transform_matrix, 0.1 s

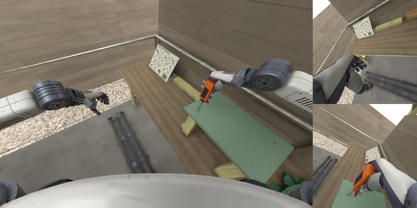R 487 -243 487, 11 19 -98, 91 38 17, 38, tips 9 12 127, 20 64 127, -1 65 132, -10 41 57, -22 41 52. L 436 275 417, 0 0 -100, -96 27 0, 54, tips 15 -13 125, 21 -81 126, 4 -82 125, -13 -81 122, -27 -84 109. Base. Head 0 52. Camera 121 2 846, 62 0 -79, 0 -100 0
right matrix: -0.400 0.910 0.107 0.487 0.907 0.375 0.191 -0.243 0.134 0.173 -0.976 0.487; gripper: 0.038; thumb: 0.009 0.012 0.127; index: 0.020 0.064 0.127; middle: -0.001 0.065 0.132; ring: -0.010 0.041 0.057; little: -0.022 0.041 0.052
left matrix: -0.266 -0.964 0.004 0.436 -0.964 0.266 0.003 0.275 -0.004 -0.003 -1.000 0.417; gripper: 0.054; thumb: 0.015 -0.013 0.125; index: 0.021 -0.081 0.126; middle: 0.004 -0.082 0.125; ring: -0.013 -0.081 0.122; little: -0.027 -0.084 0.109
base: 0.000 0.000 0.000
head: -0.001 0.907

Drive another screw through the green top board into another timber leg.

right matrix: -0.387 0.917 0.101 0.488 0.912 0.364 0.192 -0.245 0.139 0.166 -0.976 0.472; gripper: 0.023; thumb: 0.013 0.037 0.127; index: 0.020 0.048 0.122; middle: 0.002 0.050 0.127; ring: -0.011 0.041 0.058; little: -0.021 0.041 0.052
left matrix: -0.266 -0.964 0.002 0.439 -0.964 0.266 0.004 0.274 -0.005 -0.001 -1.000 0.416; thumb: 0.016 -0.012 0.125; index: 0.022 -0.081 0.126
head: -0.003 0.907
